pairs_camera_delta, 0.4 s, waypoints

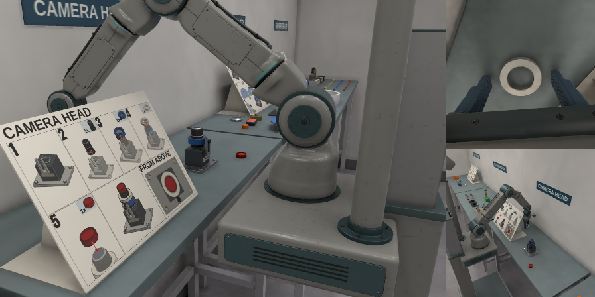R -369 109 946, -1 96 29, 97 -6 23, 82. Base. Camera 409, 1 -95 -30

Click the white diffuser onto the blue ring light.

position x=+0 y=+5 z=+1 rotation rx=+0.0 ry=+0.0 rz=+0.1 grip=-35 | base forward=+0 left=+0 turn_left=+0.1
